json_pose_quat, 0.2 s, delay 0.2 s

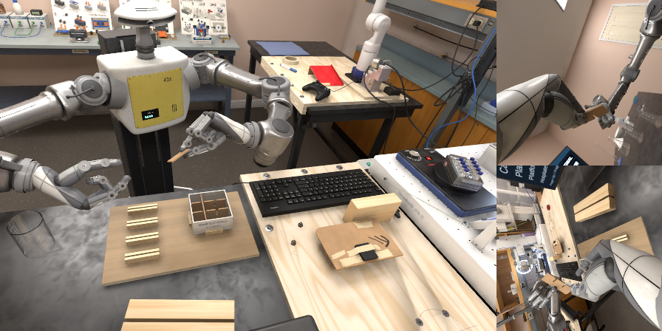R 617 -321 247, 6 99 16, 62 9 -78, 10, tips 15 32 134, 16 69 135, 7 47 76, -11 44 70. L 642 -177 267, 1 -93 -37, 56 31 -77, 0, tips 17 -40 135, 18 -53 135, 7 -48 68, -11 -46 60. Base. Camera 1118 -436 657, -56 55 -62, 64 76 9
{"right": {"position": [0.617, -0.321, 0.247], "rotation": [0.713, -0.620, -0.190, -0.267], "gripper": 0.010, "thumb": [0.015, 0.032, 0.134], "index": [0.016, 0.069, 0.135], "middle": [0.007, 0.047, 0.076], "ring": [-0.011, 0.044, 0.070]}, "left": {"position": [0.642, -0.177, 0.267], "rotation": [0.167, 0.239, 0.791, -0.538], "gripper": 0.000, "thumb": [0.017, -0.040, 0.135], "index": [0.018, -0.053, 0.135], "middle": [0.007, -0.048, 0.068], "ring": [-0.011, -0.046, 0.060]}, "base": [0.000, 0.000, 0.000]}

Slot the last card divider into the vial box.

{"right": {"position": [0.593, -0.378, 0.247], "rotation": [0.714, -0.619, -0.191, -0.266], "thumb": [0.016, 0.032, 0.134], "index": [0.017, 0.068, 0.135], "middle": [0.007, 0.047, 0.079], "ring": [-0.011, 0.044, 0.071]}, "left": {"position": [0.650, -0.157, 0.268], "rotation": [0.125, 0.203, 0.877, -0.417], "thumb": [0.020, -0.057, 0.130], "index": [0.020, -0.044, 0.131], "ring": [-0.012, -0.047, 0.060]}}
